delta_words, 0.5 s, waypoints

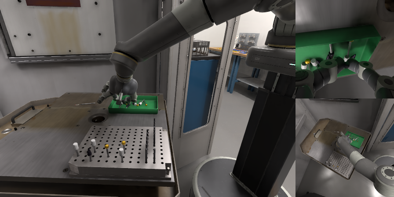R -120 308 662, -18 81 55, -97 -24 4, 1, tips 0 -12 176, 30 99 174, 0 12 178, -30 99 174. Base. Camera 359, 0 41 91, 100 0 0

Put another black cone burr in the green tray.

R left 1 down 8 near 4 tipaway 1 open 8t500495500i500498501m500505500r500496502 B500500500
